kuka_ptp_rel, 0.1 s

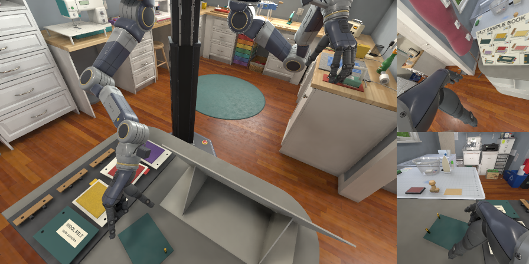R joints 43 51 -79 68 8 -51 111, 682 -268 74, 50 32 -80, 54 -84 0, 72, tips 15 -12 123, 15 106 124, 6 44 75, -10 40 67, -21 39 60. L joints 58 70 -31 106 58 -115 15, 452 348 377, 0 0 -100, -100 0 0, 96, tips 15 12 123, 21 -106 124, 4 -106 125, -13 -107 122, -28 -104 102. Torso joints 567. Base. Camera 901 -167 597, -70 20 -69, 21 97 7

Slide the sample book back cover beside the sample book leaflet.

R: PTP_REL {A1 -1.77, A2 -0.08, A3 0.63, A4 -2.51, A5 -0.59, A6 1.10, A7 1.17}
R: GRIP(72.0)
